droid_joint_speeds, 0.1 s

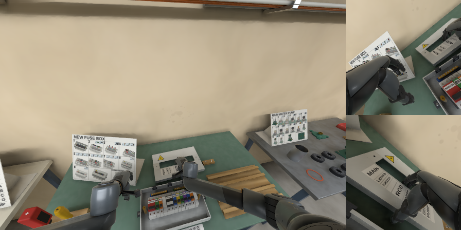R joints 16 40 -56 90 -2 -46 70, 551 -175 866, 5 0 -100, 100 1 5, 90, tips 17 -6 124, 28 100 125, 6 100 125, -17 100 121. L joints 40 66 -82 135 9 -72 93, 437 119 1023, 0 0 -100, -100 3 0, 70, tips 17 -4 124, 28 -90 125, 6 -90 125, -16 -90 121. Torso joints 843. Base. Head -14 34. Camera 137 -22 1616, 80 -20 -56, -25 -97 0

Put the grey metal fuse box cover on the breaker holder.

[0.01, -0.01, 0.00, -0.02, 0.01, 0.00, -0.01, 0.12, -0.001, 0.047, 0.002, -0.005, -0.045, 0.001, 0.000, -0.050, 0.005, 0.003, -0.038, 0.000, 0.00, 0.00, 0.00, -0.01, 0.01, 0.02, 0.00, 0.27, 0.000, 0.000, 0.000, 0.000, 0.000, 0.000, 0.000, 0.000, 0.000, 0.000, 0.000, 0.000, 0.000, 0.000, 0.000, 0.00, 0.00, 0.00]
